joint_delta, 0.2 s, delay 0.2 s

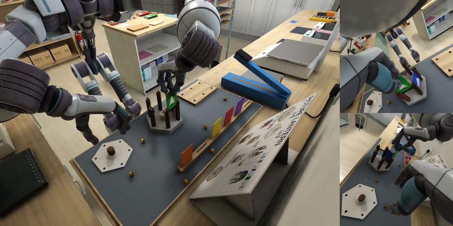R joints 92 57 -52 89 105 -83 -53, 742 -326 214, 0 0 -100, 17 99 0, 62, tips 21 17 153, 30 99 155, 5 99 155. L joints 118 11 -93 61 128 -113 -122, 722 -35 204, -11 -1 -99, 99 3 -11, 0, tips 22 -47 153, 30 -65 154, 6 -65 154. Torso joints 432. Base. Camera 1161 -437 610, -57 49 -66, 70 71 -7

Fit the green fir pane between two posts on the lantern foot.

R500500500500500500500501t500500500i500499500 L492501500502493505497500t502481493i499512495m501508496 B500500500
